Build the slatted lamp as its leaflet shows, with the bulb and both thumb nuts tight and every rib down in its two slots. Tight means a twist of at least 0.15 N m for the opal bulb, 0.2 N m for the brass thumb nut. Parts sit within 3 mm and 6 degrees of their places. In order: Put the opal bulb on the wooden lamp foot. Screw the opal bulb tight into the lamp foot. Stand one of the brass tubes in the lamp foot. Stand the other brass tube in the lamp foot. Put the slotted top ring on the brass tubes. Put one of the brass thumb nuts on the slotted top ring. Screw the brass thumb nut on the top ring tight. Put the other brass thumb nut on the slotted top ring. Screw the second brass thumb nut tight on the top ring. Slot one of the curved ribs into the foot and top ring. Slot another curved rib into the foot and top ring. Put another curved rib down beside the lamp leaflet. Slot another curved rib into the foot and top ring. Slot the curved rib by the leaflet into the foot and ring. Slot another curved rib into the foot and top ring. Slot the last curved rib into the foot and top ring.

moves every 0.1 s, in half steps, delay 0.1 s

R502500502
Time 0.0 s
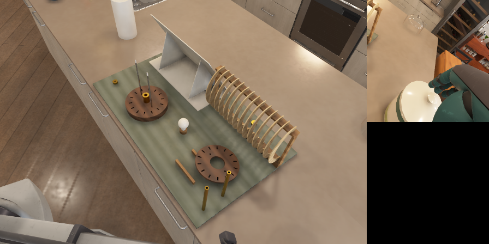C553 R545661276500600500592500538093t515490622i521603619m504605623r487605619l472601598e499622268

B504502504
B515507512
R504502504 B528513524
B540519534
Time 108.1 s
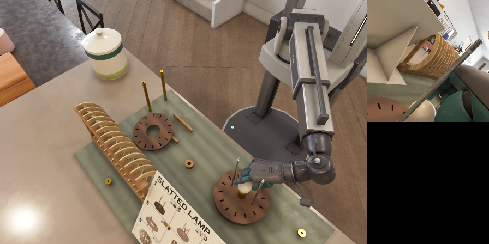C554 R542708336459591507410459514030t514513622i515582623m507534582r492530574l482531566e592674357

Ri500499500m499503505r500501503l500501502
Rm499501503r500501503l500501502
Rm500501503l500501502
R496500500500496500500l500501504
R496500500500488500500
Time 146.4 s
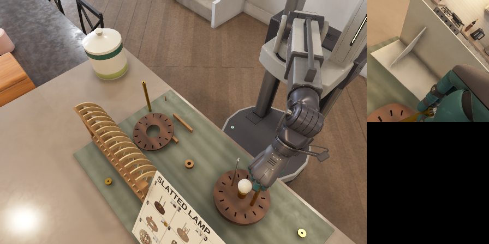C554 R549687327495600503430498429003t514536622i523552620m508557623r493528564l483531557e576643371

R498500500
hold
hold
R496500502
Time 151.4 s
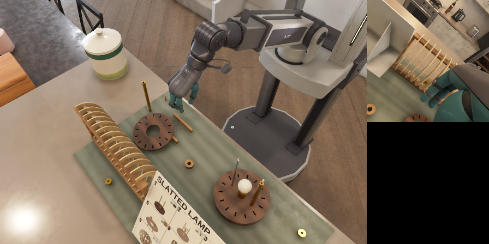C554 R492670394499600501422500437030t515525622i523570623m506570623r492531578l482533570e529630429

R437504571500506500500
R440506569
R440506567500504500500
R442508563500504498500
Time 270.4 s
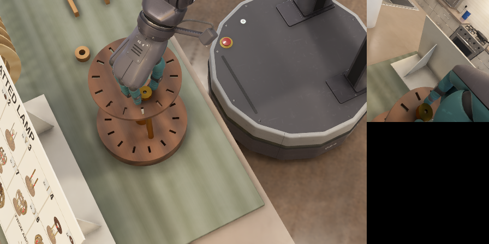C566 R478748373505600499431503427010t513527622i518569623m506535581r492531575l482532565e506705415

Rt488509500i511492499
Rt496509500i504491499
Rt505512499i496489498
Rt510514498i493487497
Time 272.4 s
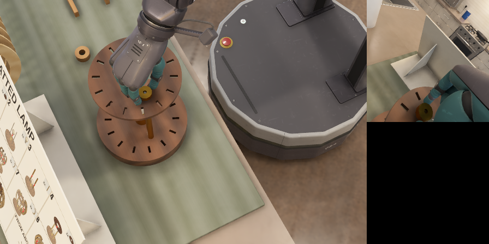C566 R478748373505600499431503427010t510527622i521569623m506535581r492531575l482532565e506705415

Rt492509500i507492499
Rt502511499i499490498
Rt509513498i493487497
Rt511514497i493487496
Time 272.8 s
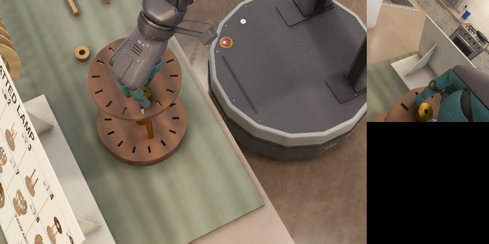C566 R478748373505600499431503427000t501535623i530559622m506535581r492531575l482532565e506705415

Rt511509499i494491498
Rt511509498
Rt512510497i495491497
Rt512510496i494491497
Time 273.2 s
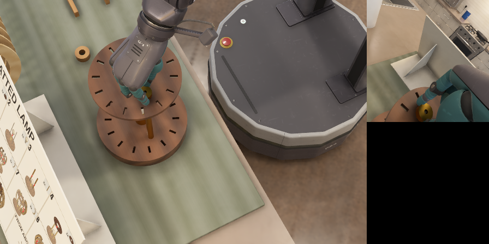C566 R478748373505600499431503427000t503534623i526560622m506535581r492531575l482532565e506705415

Rt513511496i494490497
Rt513512496i493489497
Rt513513495
Ri496487497
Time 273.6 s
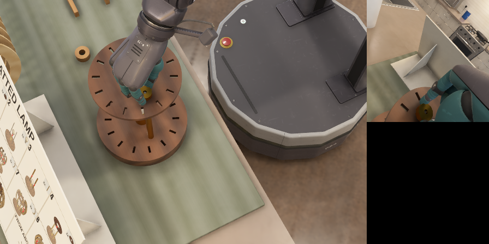C566 R478748373504600499431503427003t509532623i519565623m506535581r492531575l482532565e506705415

hold
Rt503499499i498503500
R498500502t502496499i499505500
Rt499497499i500505500
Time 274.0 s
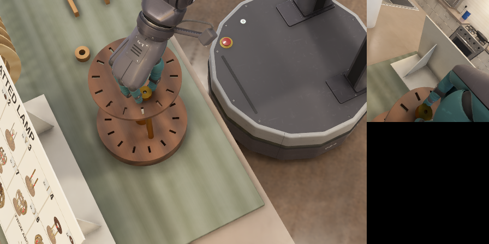C566 R478748373505600499431503427006t515530623i515566623m506535581r492531575l482532565e506705415

Rt493498500i506502501
Rt486503500i512498501
Rt485507500i515493500
Rt489509500i510492499
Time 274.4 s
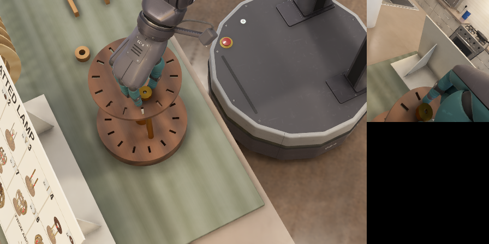C566 R478748373505600499431503427008t506528622i524568624m506535581r492531575l482532565e506705415

Rt498510499i502491498
Rt507512499i495488498
Rt511514498i493487497
Rt512510499i495491498
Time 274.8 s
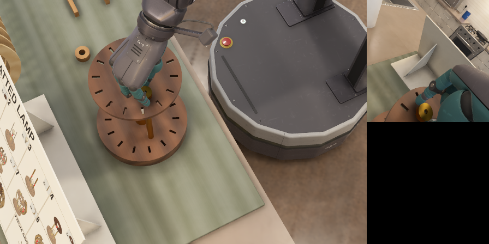C566 R478748373505600499431503427000t501535623i529559622m506536581r492531575l482532565e506705415

R498500502i495491498
Rt512510497
Rt512510496i494491497
Rt514511496i494491497
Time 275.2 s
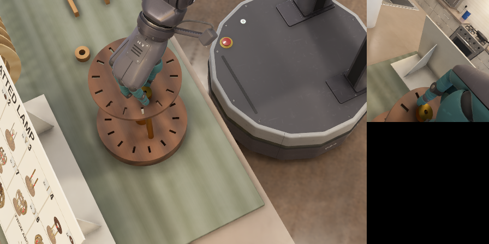C566 R478748373505600499431503427000t504534623i525561623m506535581r492531575l482532565e506705415

Rt513511496i493490497
Rt513513495i494488497
Rt512514495
Ri498486497
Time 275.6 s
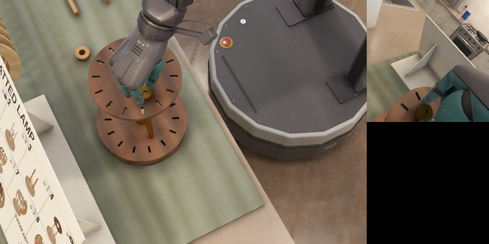C566 R478748373504600499431503427004t512531623i517565623m506535581r492531575l482532565e506705415

Rt504500499i498501500
Rt502497499i498505500
Rt501496499
Rt496498500i504503501
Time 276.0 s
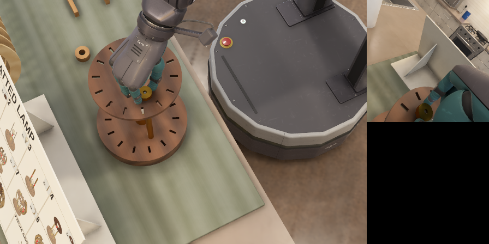C566 R478748373505600499431503427008t515528622i515568623m506535581r492531575l482532565e506705415

Rt489501500i510499501
Rt485506500i514495500
Rt486508500i512492499
Rt495509500i506492499
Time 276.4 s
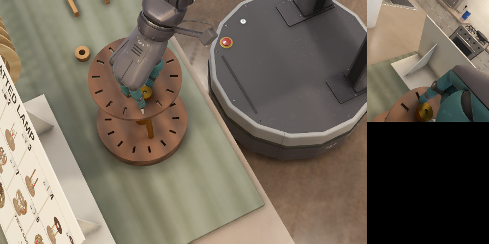C566 R478748373505600499431503427003t501532623i529565623m506535581r492531575l482532565e506705415

Rt504511499i498489498
Rt510514498i493487497
Rt512511498
Ri495492498
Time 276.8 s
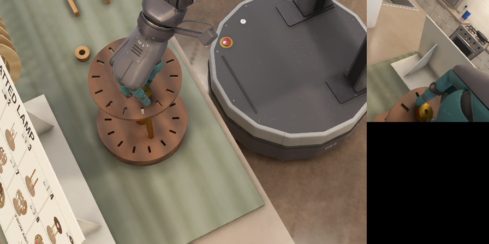C566 R478748373505600499431503427000t502535623i528559622m506536581r492531575l482532565e506705415

Rt511510498i495492498
Rt512510497i495492498
Rt513511496i494491497
Rt514511495i494491497
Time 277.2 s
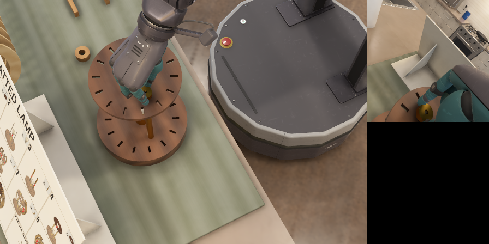C566 R478748373505600499431503427001t506533623i524562623m506535581r492531575l482532565e506705415

Rt513512495i494489497
Rt512513495i495488497
hold
Rt504500500i497501500
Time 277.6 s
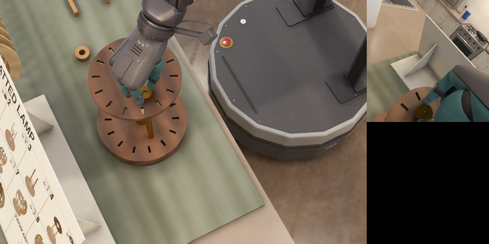C566 R478748373504600499431503427004t514530623i517565623m506535581r492531575l482532565e506705415

Rt503498499i498503500
Rt502496499i498505500
Rt498497499i501503500
Rt491499500i507501501
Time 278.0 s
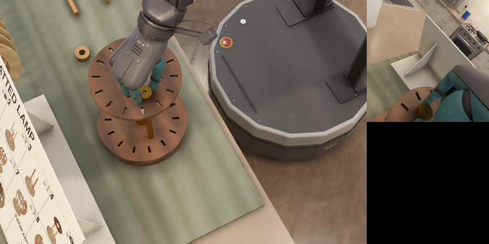C566 R478748373505600499431503427010t516527622i515569623m506535581r492531575l482532565e506705415

Rt485504500i513497500
Rt485508500i514493499
Rt491509500i509492499
Rt501510499i501491498
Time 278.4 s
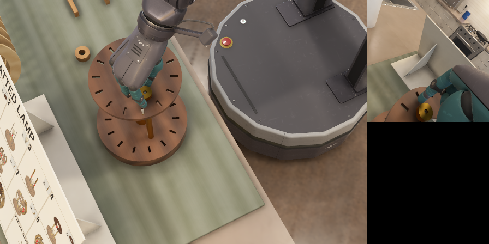C566 R478748373505600499431503427000t499533623i531562623m506535581r492531575l482532565e506705415

Rt508513498i494488497
Rt511514497i493487496
Rt511509499i494491498
Rt511509498
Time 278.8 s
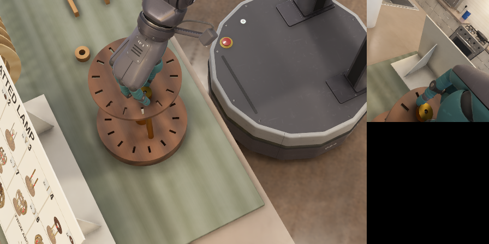C566 R478748373505600499431503427000t502536623i528559622m506535581r492531575l482532565e506705415

Rt512509498i495491498
Rt512510496i494491497
Rt513511496i494491497
Rt513512496i494490497
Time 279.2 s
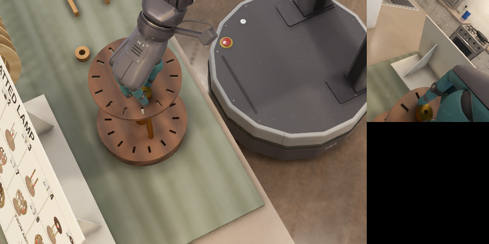C566 R478748372505600499431503427001t505533623i523562623m506535581r492531575l482532565e506705415

Rt513513495i495489497
Rt512514495i496488497
hold
Rt504500499i498502500
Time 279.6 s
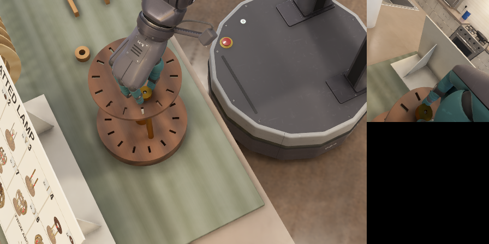C566 R478748373504600499431502427004t514530623i516564623m506535581r492531575l482532565e506705415

Rt502497499i499506500
Rt500497499
Rt494498500i505502501
Rt488502500i511498501
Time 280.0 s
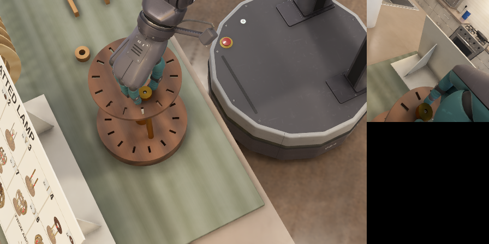C566 R478748373505600499431503427010t514527622i516569623m506535581r492531575l482532565e506705415

Rt485506500i514494500
Rt489509500i511492499
Rt497509500i504491499
Rt506512499i497489498
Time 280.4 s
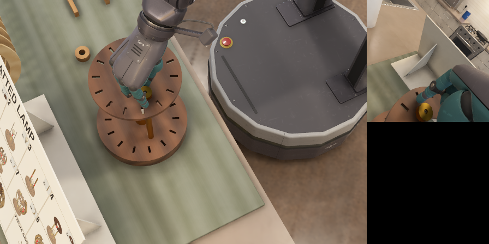C566 R478748373505600499431503427000t500534623i530560622m506535581r492531575l482532565e506705415

Rt510514498i493487497
Rt512510498i494491497
hold
hold
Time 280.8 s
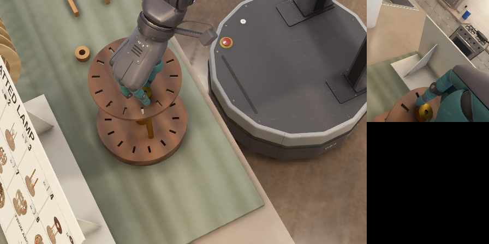C566 R478748373505600499431503427000t503535623i527559622m506535581r492531575l482532565e506705415

R498500502i496492498
Ri495492498
Rt511510498
Rt511511497
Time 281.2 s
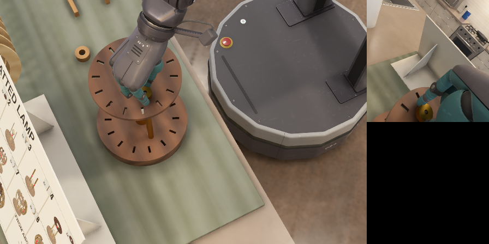C566 R478748372505600499431503427000t504534623i525560622m506535581r492531575l482532565e506705415

hold
Ri497491498
Rt501501499i500502500
Rt499498499i502504500
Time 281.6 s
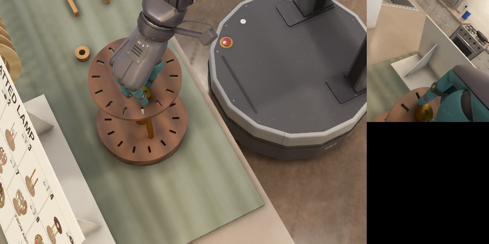C566 R478748373505600499431503427001t504533623i525562623m506535581r492531575l482532565e506705415

Rt498497499i502505500
Rt497499500i502502500
Rt496501500i503500499
Rt496503500i505497500
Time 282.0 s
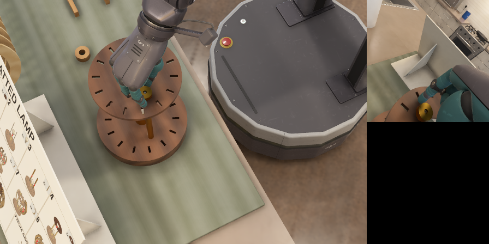C566 R478748373505600499431503427004t501531622i528565623m506535581r492531575l482532565e506705415

Rt496504500i504497500
Rt499505500i501495500
Rt505509499i496492498
Rt510513498i493488497
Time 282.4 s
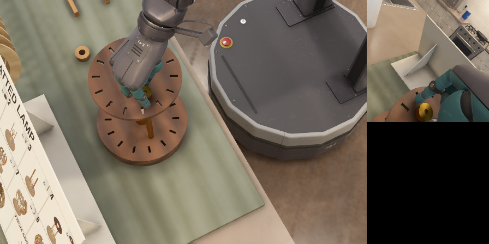C566 R478748373505600499431503427000t499534623i530560622m506535581r492531575l482532565e506705415

Rt511514497i493488496
Rt511510499i495492498
hold
hold
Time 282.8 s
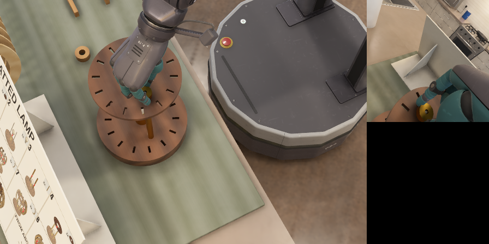C566 R478748373504600499431503427000t502535623i527559622m506536581r492531575l482532565e506705415

Rt510510498
hold
hold
hold
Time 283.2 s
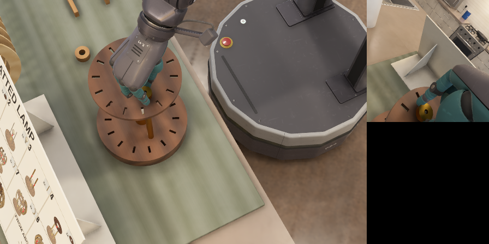C566 R478748373505600499431503427000t504534623i527559622m506535581r492531575l482532565e506705415

hold
Rt509511498
Rt504511497i497493498
Rt498504498i501500500
Rt495500499i504504501
Rt497498499i502505501
Rt503496499i497507501
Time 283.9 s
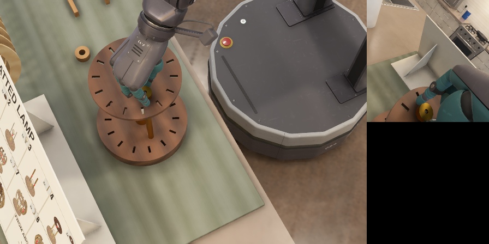C566 R478748373505600499431503427002t501533622i530564623m506535581r492531575l482532565e506705415

Rt509494500i490507501
Rt513494500i488505500
Rt499501500i501499500
Rt502499500i498500500m500501504r500500501l500500501
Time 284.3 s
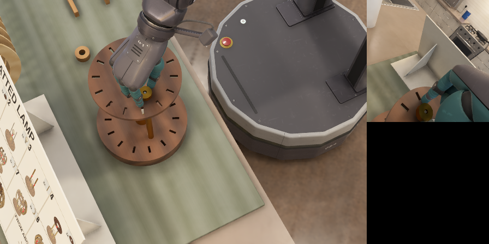C566 R478748373505600499431503427009t511528622i520569623m506535581r492531575l482532565e506705415

Rt504498499i495500499m500502506r500501503l500501505
hold
Rt505498500m500501503l500500504
Rt502505500i499495499l500500502
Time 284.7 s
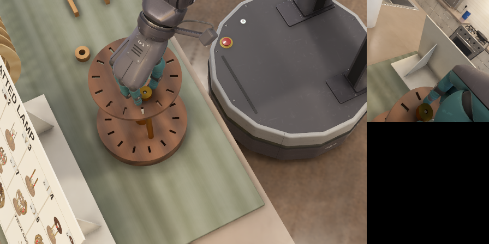C566 R478748373505600499431503427011t514526622i515569623m506537586r492532578l482533569e506705415

Rt501505500i501493499
Rt500505500i500495499
Rt500502499i500499500
Rt500506498i500495499m500499498r500499498l500500499
Rt501511496i502490498m500498496r500499496l501499496
Ri502488498m500498496
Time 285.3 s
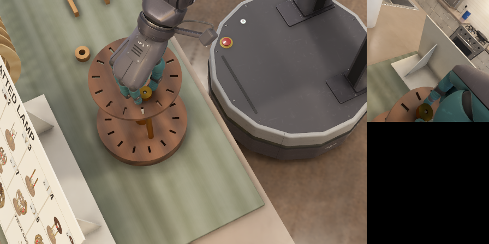C566 R478748373505600499431503427006t515530622i516566623m506535584r492531576l482532568e506705415

Rt501511497m500498496r500499496l502499496
Rm500498496r500499496l501499496
Rm500498496r500499496
Rm500499496r500499496l501499496
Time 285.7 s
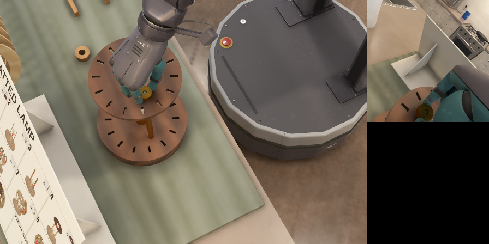C566 R478748373504600499431503427004t515530622i516566623m506533580r492530572l483531563e506705415

Rm501499496r500499496l501500496
Rm501499496r500499496
Rm500499496r500499496l500500498
Rm500499496r500499496l500500498
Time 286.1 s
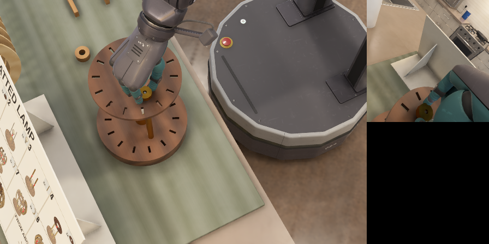C566 R478748373504600499431503427004t515530622i516566623m507532574r492528567l484530559e506705415

hold
Rm500500497r500500496l500501499
hold
hold
Rt502511497m500501498
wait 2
Rt501507498i501492499m500500502r500500502l500500501
Rt500496500i500503501m500500504r500500503l500500503
Rt498495500i501505501m500500505r500500504l500500504
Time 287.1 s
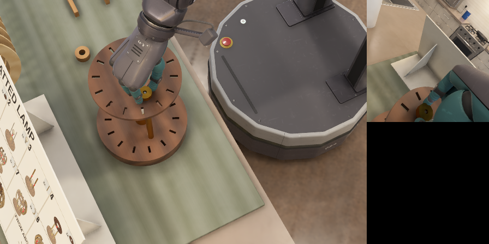C566 R478748373504600499431503427005t515529622i516566623m507533572r492528566l483531558e506705415

Rt493497500i506503501m500501505r500501504
Rt488502500i512499500m500501504r500501503l500500503
Rt485506500i514494499m500501503r500501503
Rt489508500i510493499m500501503l500501502
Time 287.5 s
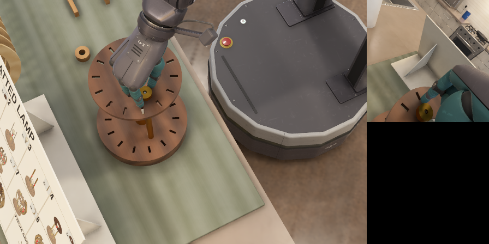C566 R478748373505600499431503427007t504528622i527567623m507534577r492529570l483531562e506705415

Rt497509500i502492499r500500502l500501502
Rt506512499i495489498
Rt511514498i493486497m500500501r500500502
Rt512509499i495491498l500500501
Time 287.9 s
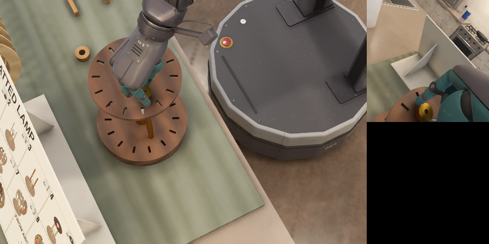C566 R478748373505600499431503427000t502535622i528558622m507535579r492529573l483532563e506705415

Rt511509498i495492498m499500501
Rt512509497i495493498
Rt512510497i494493498m500500502
Rt513510496i494492497l500500501
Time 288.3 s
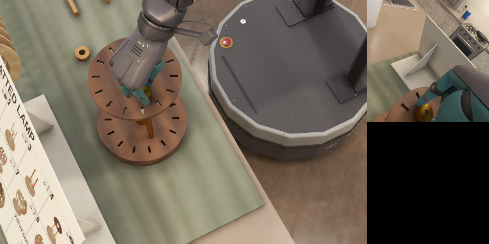C566 R478748373505600499431503427000t505533623i525561623m507535581r492530573l483532564e506705415

Rt513511495i494491497m500500501
Rt512512495i494490497r500501501
Rt510513495
Rt509514495
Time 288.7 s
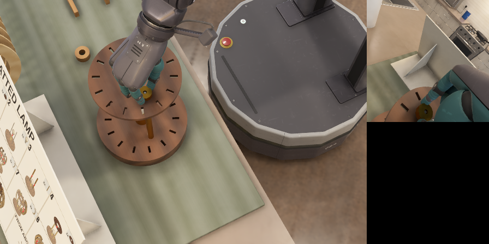C566 R478748373504600499431503427003t514531622i517564623m506535581r492530574l483532565e506705415

Rt503499499i498502500
Rt502495499i499505500
Rt501495499i499505500
Rt496496500i503503501
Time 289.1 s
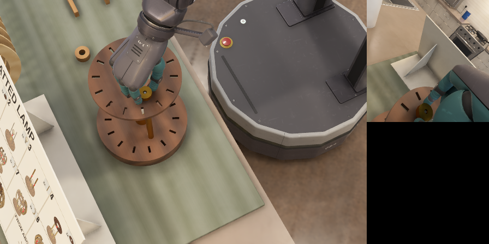C566 R478748373504600499431503427009t517527622i515568623m506535581r492530574l483532565e506705415

Rt489500500i509500501
Rt484505500i514495500
Rt485508500i514492499
Rt493509500i507492499
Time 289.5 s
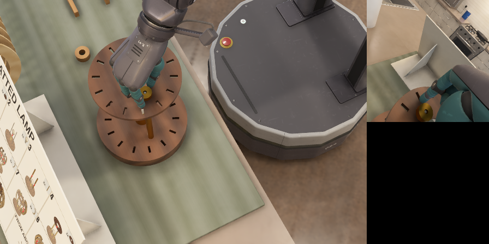C566 R478748373505600499431503427005t502530622i529565623m506535581r492530574l483532565e506705415

Rt503511499i499490498
Rt510513498i493487497
Rt512509499i493490497
hold
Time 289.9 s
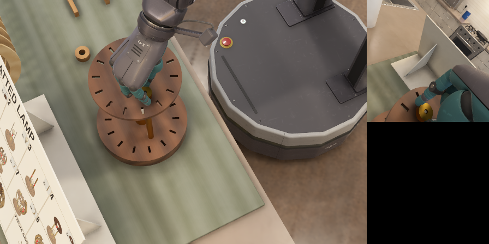C566 R478748373505600499431503427000t503536622i528558622m506535581r492530574l483532565e506705415

Rt511508498i495492498
Rt511509497i494492498
Rt512509496
Rt512510496i493491497
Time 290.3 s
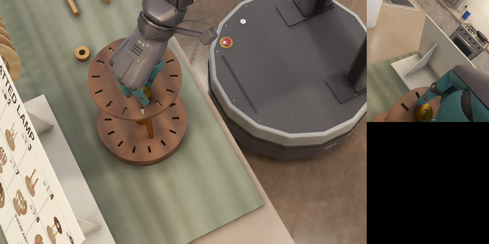C566 R478748373505600499431503427000t505533622i525561623m506535581r492530574l483532565e506705415

Rt513511495i494490497
Rt513513495i495490497
Ri497489497
Rt505500500i497502500
